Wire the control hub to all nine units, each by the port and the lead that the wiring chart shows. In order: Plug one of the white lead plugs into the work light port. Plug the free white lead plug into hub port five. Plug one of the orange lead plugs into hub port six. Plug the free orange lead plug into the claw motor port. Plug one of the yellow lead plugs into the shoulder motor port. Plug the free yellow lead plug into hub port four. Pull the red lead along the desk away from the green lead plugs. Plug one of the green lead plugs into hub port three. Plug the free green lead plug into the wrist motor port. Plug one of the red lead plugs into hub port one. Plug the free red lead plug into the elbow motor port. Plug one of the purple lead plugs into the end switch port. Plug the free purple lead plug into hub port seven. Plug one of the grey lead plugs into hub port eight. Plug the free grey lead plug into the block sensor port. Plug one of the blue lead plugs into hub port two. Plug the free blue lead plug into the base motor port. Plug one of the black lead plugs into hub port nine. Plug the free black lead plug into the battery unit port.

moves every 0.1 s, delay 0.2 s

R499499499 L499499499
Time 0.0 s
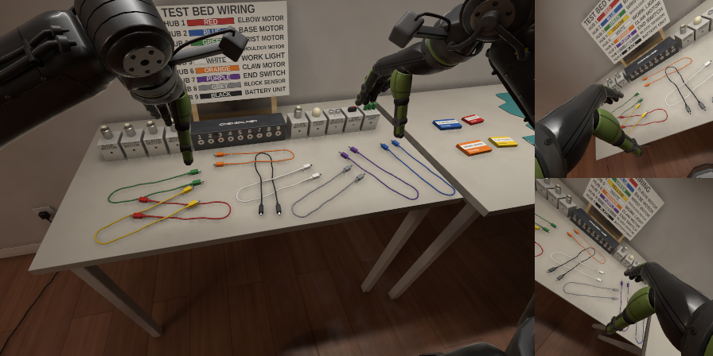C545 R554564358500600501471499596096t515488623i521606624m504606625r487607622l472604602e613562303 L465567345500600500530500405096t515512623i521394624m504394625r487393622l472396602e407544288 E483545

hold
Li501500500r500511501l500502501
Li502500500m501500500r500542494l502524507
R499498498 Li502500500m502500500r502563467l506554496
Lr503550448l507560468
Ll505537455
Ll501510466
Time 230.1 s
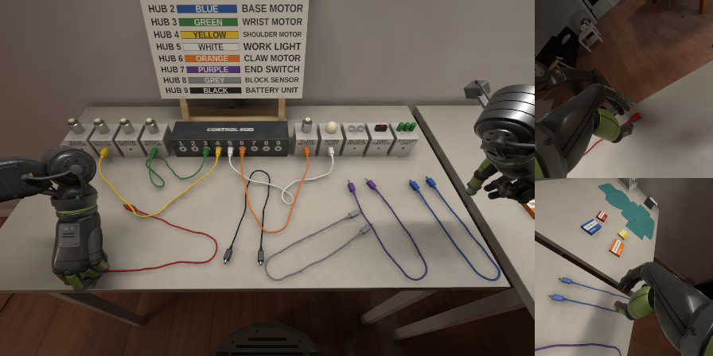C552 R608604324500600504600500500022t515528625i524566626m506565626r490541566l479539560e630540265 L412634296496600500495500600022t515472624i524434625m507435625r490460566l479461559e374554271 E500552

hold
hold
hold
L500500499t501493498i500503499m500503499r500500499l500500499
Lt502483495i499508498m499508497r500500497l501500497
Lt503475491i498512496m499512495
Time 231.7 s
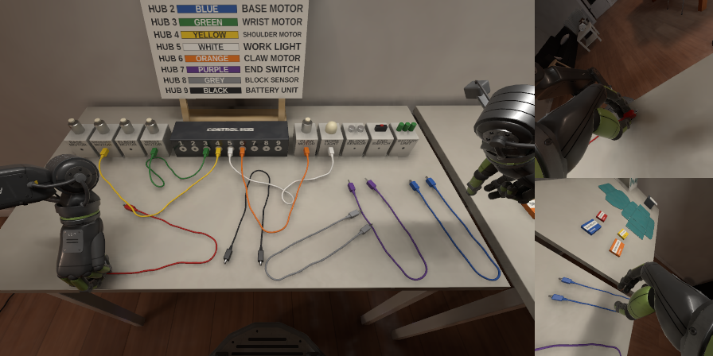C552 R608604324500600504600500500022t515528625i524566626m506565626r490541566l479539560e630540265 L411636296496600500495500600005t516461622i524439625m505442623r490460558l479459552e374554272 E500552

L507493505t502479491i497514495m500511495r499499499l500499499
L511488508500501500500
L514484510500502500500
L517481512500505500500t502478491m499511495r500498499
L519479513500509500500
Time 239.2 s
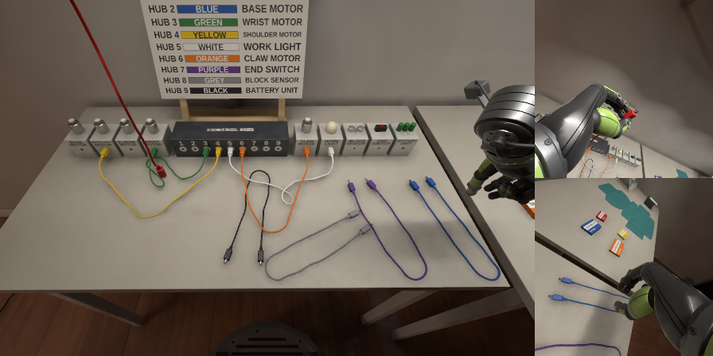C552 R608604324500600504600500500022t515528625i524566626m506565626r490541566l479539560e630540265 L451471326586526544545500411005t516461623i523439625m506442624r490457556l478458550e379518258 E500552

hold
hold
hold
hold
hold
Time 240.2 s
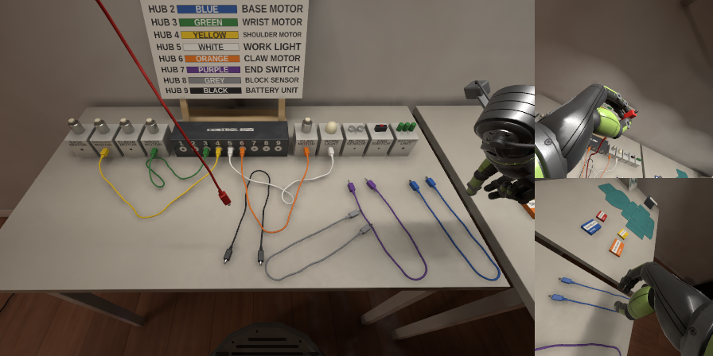C552 R608604324500600504600500500022t515528625i524566626m506565626r490541566l479539560e630540265 L451471326586526544545500411005t516461623i523439625m506442624r490457556l478458550e379518258 E500552

hold
hold
hold
hold
hold
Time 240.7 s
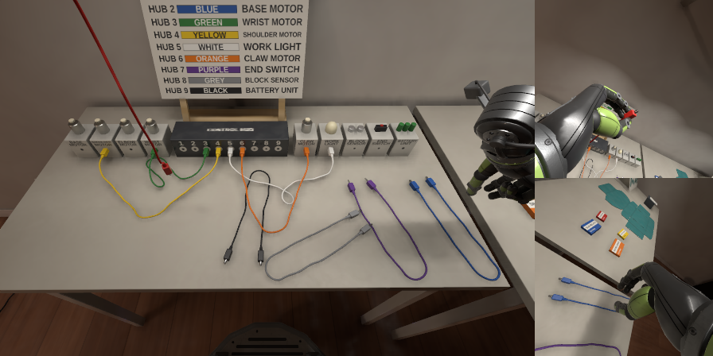C552 R608604324500600504600500500022t515528625i524566626m506565626r490541566l479539560e630540265 L451471326586526544545500411005t516461623i523439625m506442624r490457556l478458550e379518258 E500552

hold
hold
hold
hold
hold
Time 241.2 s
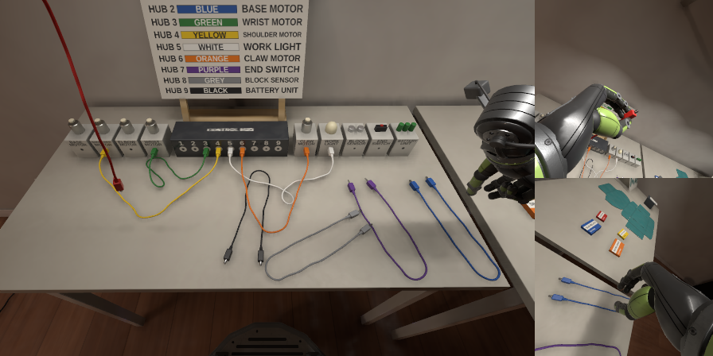C552 R608604324500600504600500500022t515528625i524566626m506565626r490541566l479539560e630540265 L451471326586526544545500411005t516461623i523439625m506442624r490457556l478458550e379518258 E500552

hold
hold
hold
hold
hold
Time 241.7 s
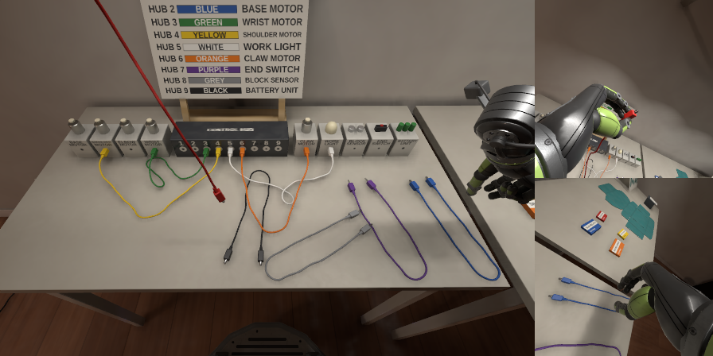C552 R608604324500600504600500500022t515528625i524566626m506565626r490541566l479539560e630540265 L451471326586526544545500411005t516461623i523439625m506442624r490457556l478458550e379518258 E500552

hold
hold
hold
hold
hold
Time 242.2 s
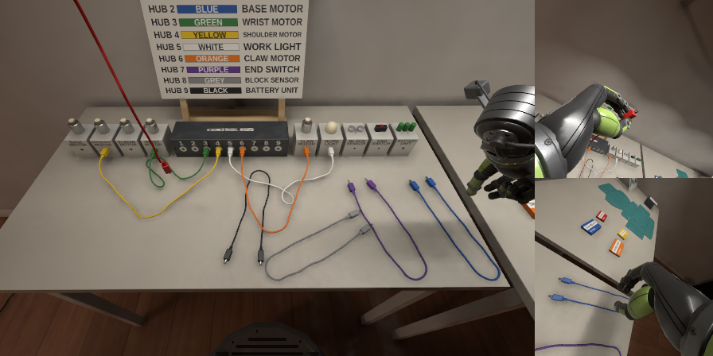C552 R608604324500600504600500500022t515528625i524566626m506565626r490541566l479539560e630540265 L451471326586526544545500411005t516461623i523439625m506442624r490457556l478458550e379518258 E500552

hold
hold
hold
hold
hold
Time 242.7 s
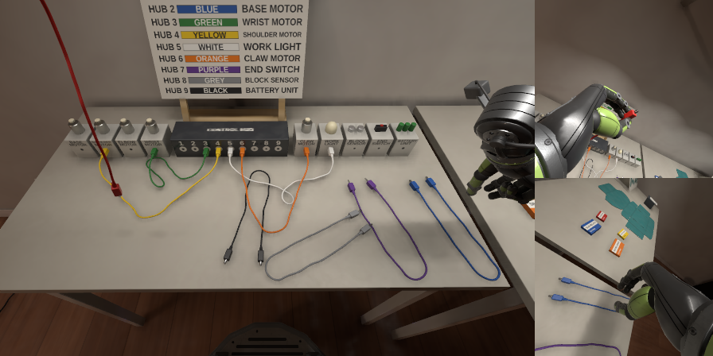C552 R608604324500600504600500500022t515528625i524566626m506565626r490541566l479539560e630540265 L451471326586526544545500411005t516461623i523439625m506442624r490457556l478458550e379518258 E500552

hold
hold
hold
hold
hold
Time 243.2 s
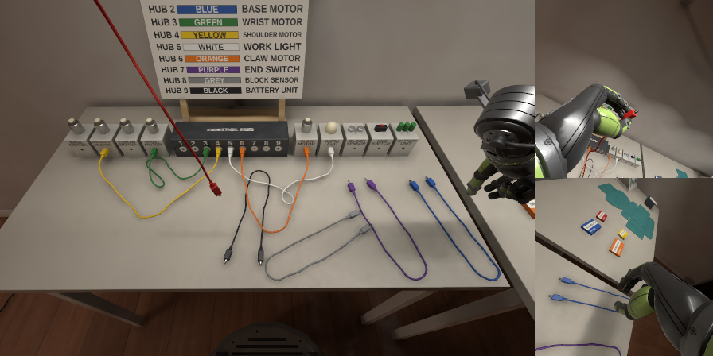C552 R608604324500600504600500500022t515528625i524566626m506565626r490541566l479539560e630540265 L451471326586526544545500411005t516461623i523439625m506442624r490457556l478458550e378518258 E500552

hold
hold
hold
hold
L494500499
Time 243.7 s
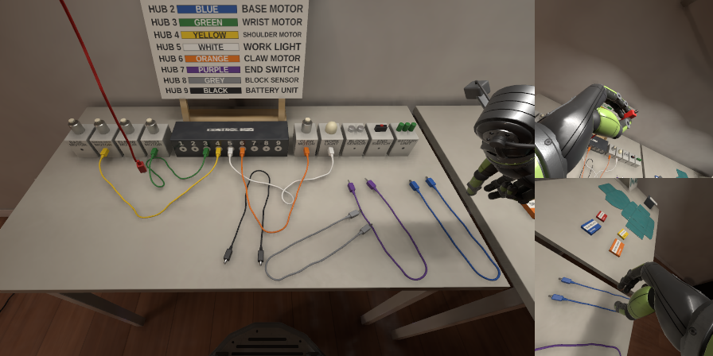C552 R608604324500600504600500500022t515528625i524566626m506565626r490541566l479539560e630540265 L451471326586526544545500411005t516461623i523439625m506442624r490457556l478458550e379518258 E500552

L488501498
L482503498
L477504498
L471505497
L466505496
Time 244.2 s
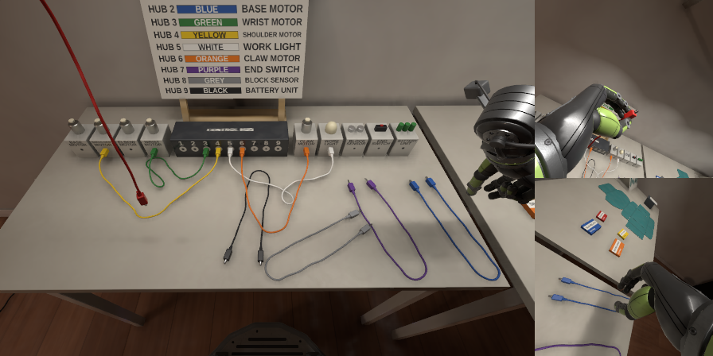C552 R608604324499600504600501500022t515528625i524566626m506565626r490541566l479539560e630540265 L443472326586526544545500411005t516461623i523439625m506442624r490457556l478458550e376522257 E500552

L460506496
L457508496
L453509497
L451508496
L450509496
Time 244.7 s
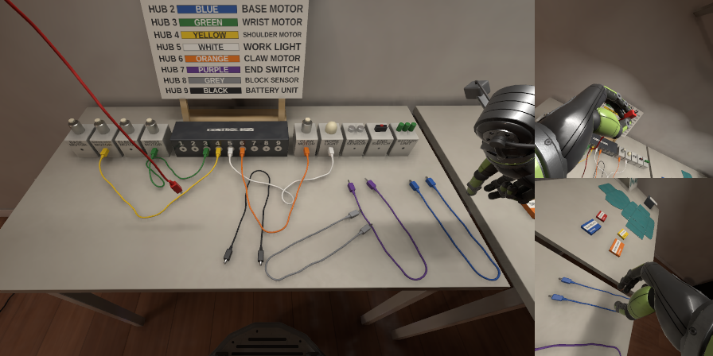C552 R608604324500600504600501500022t515528625i524566626m506565626r490541566l479539560e630540265 L424476324586526543545500411005t516461623i523439625m506442624r490457556l478458550e371533252 E500552

L451509496
L451508496
L451508496
L451509496e499504494
L452510496499499500500e499500496
